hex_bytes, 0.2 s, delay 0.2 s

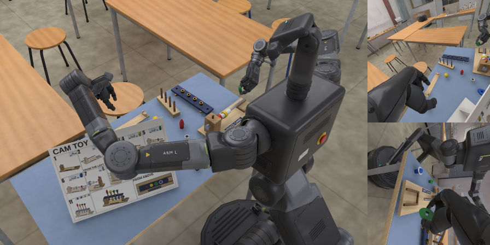R 281 1048 1247, -62 78 -9, 13 -2 -99, 15, tips 16 25 124, 15 67 125, 6 44 67, -10 41 60, -22 41 54. L -266 827 912, 34 94 1, 3 0 -100, 23, tips 15 -21 124, 15 -73 125, 6 -43 74, -10 -40 66, -22 -39 60. Base. Camera 1878, 0 72 70, 100 0 0

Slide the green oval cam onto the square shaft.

82E8597C178C74767AFF4800800800800800800800800800800800800800800800800800800800800800C2C800800800800800800800800800800800800800800800800800800
